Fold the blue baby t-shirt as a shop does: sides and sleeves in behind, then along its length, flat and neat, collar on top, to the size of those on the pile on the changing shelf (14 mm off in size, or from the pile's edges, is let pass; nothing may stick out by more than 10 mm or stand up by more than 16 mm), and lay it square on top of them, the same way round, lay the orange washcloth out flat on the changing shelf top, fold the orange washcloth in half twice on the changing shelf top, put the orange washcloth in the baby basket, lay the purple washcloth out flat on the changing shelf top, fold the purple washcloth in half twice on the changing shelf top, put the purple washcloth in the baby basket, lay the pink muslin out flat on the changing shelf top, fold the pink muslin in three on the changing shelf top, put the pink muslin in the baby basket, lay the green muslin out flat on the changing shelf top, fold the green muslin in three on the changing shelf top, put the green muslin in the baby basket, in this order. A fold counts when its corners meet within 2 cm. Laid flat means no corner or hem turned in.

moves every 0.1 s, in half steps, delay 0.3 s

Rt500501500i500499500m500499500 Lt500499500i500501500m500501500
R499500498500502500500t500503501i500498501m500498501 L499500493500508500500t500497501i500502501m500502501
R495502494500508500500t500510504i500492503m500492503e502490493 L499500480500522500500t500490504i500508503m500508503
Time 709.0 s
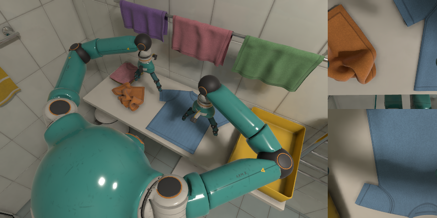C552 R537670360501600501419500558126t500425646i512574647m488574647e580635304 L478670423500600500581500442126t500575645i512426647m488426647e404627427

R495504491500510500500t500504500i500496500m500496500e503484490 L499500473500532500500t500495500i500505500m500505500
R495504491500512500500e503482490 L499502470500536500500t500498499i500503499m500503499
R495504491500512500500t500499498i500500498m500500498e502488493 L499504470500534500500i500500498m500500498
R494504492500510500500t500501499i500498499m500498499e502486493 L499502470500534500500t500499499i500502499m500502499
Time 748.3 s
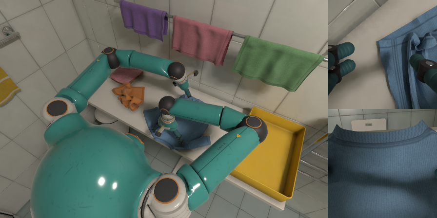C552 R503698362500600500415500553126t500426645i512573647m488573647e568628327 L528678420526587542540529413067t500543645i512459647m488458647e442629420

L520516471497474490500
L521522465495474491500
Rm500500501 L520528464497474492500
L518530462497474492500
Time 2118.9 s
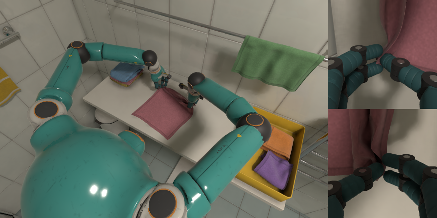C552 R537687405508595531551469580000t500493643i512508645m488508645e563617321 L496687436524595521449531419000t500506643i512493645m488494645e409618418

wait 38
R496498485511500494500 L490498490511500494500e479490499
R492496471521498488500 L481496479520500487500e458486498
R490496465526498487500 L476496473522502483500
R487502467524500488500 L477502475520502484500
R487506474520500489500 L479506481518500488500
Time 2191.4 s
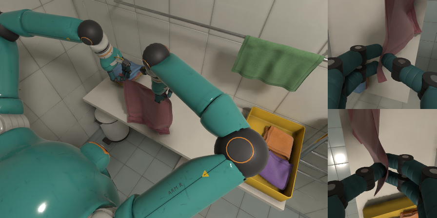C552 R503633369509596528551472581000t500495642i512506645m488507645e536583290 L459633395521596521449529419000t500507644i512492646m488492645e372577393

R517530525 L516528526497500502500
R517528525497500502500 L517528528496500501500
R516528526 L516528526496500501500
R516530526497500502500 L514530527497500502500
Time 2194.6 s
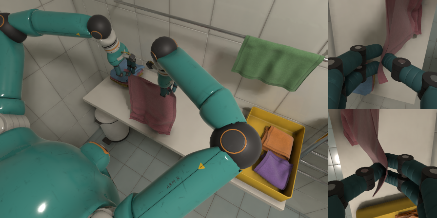C552 R506631373509596528551472581000t500495642i512506645m488507645e534582292 L462630400521596520449528419000t500507644i512492646m488492645e374577393

R489486480502500499500 L489486483502500499500
R489490483 L489490483
R490492485 L490492485e491490492
R490494485 L490492485
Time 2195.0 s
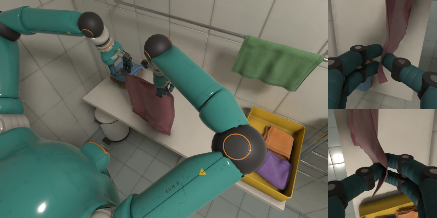C552 R503625369510595530551469580000t500495642i512506645m488507645e534580288 L459625395522595522449531419000t500507644i512492646m488492645e371575391

R490494485 L490494485
R492492486 L492494486
R493496485 L492496486
R494498487 L493498488
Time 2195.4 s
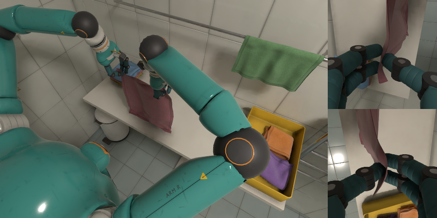C552 R501624366510595530551469580000t500495642i512506645m488507645e535579287 L457624392522595522449531419000t500507644i512492646m488492645e369573390

R497500492
L498500497
hold
R500500500
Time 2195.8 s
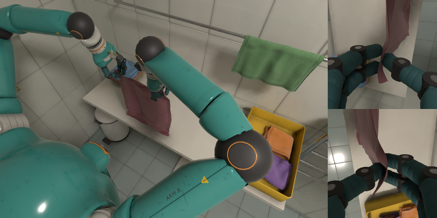C552 R499623362510595530551469580000t500495642i512506645m488507645e535578285 L455623389523595522449531420000t500507644i512492646m488492645e368573390

hold
hold
hold
hold
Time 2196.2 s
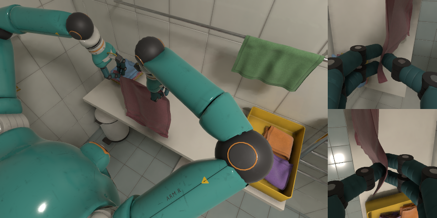C552 R499623362510595530551469580000t500495642i512506645m488507645e535578285 L455623389522595522449531419000t500507644i512492646m488492645e368573390

hold
hold
hold
hold
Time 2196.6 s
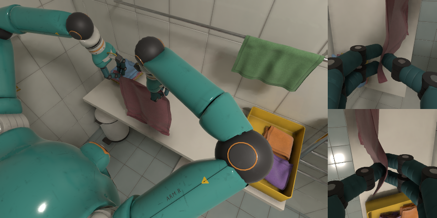C552 R499623362510595530551469580000t500495642i512506645m488507645e535578285 L455623389522595522449531419000t500507644i512492646m488492645e368573390

hold
hold
hold
hold
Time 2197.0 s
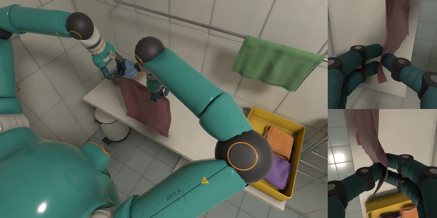C552 R499623362510595530551469580000t500495642i512506645m488507645e535578285 L455623389522595522449531419000t500507644i512492646m488492645e368573390

hold
hold
hold
hold
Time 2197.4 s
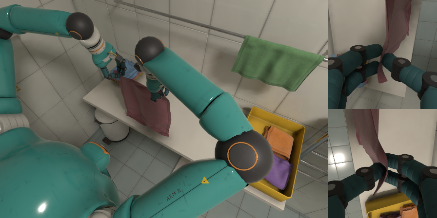C552 R499623362510595530551469580000t500495642i512506645m488507645e535578285 L455623389522595522449531419000t500507644i512492646m488492645e368573390

hold
hold
hold
hold
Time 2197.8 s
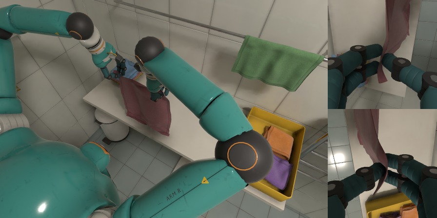C552 R499623362510595530551469580000t500495642i512506645m488507645e535578285 L455623389522595522449531419000t500507644i512492646m488492645e368573390

hold
R501506504 L502506506
R505512509 L505512509
R507514512 L507514512
R510514513 L508514514
R510514515 L510514515
R511512517 L511512517
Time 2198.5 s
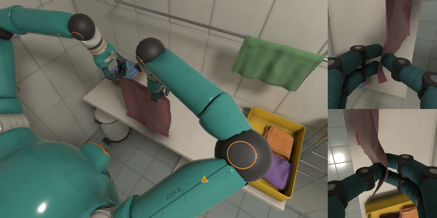C552 R499625364510595530551469580000t500495642i512506645m488507645e535579285 L455624390522595522449531419000t500507644i512492646m488492645e368573390

R512512518498500501500 L511512520498500501500
R513512520 L512512521
R512514521 L512514521
R512514521 L512514521498500501500
